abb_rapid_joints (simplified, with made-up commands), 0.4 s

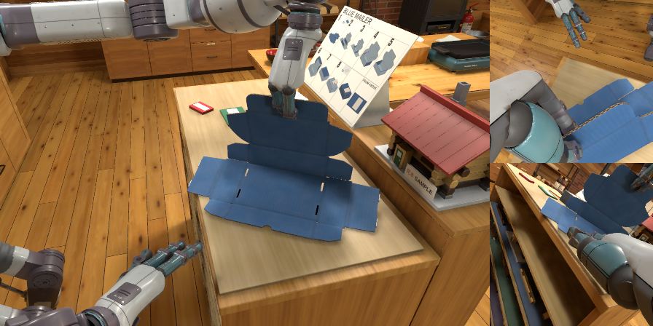R joints -18 64 30 129 95 -36 -40, 477 -356 800, 21 23 -95, 66 69 31, 35, tips 72 128 92, 38 177 120, 6 190 126. L joints 119 6 -70 62 92 -101 -67, 812 -102 1048, 22 32 -92, 52 76 39, 0, tips 22 -47 153, 29 -65 154, 7 -65 154. Torso joints 385. Base. Camera 538 -760 1388, 21 79 -57, 96 -26 -1
T_ROB_R: MoveAbsJ [-18.2,64.2,29.6,129.4,95.5,-35.8,-40.5], v10, fine, tool0;
T_ROB_R: g_MoveTo 35.3;
T_ROB_R: Set_thumb [72.2,127.9,91.6];
T_ROB_R: Set_index [37.6,177.5,119.6];
T_ROB_R: Set_middle [6.1,189.8,125.8];
T_ROB_L: MoveAbsJ [119.0,5.8,-70.2,61.6,92.0,-101.2,-67.4], v10, fine, tool0;
T_ROB_L: g_MoveTo 0.0;
T_ROB_L: Set_thumb [21.9,-46.9,152.9];
T_ROB_L: Set_index [29.2,-64.9,154.4];
T_ROB_L: Set_middle [6.6,-65.3,154.1];
Set_torso [384.9];
Set_base [0.0,0.0,0.0];

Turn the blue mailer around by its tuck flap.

T_ROB_R: MoveAbsJ [-18.2,64.2,30.0,129.5,95.6,-35.9,-40.4], v10, fine, tool0;
T_ROB_R: Set_thumb [72.3,127.8,91.7];
T_ROB_L: MoveAbsJ [121.8,3.1,-74.5,56.8,96.3,-102.4,-84.5], v50, fine, tool0;
T_ROB_L: Set_thumb [24.0,-63.3,147.4];
T_ROB_L: Set_index [29.2,-54.1,149.5];
T_ROB_L: Set_middle [6.3,-60.1,151.4];
Set_torso [383.0];
Set_base [-0.1,-0.1,0.0];
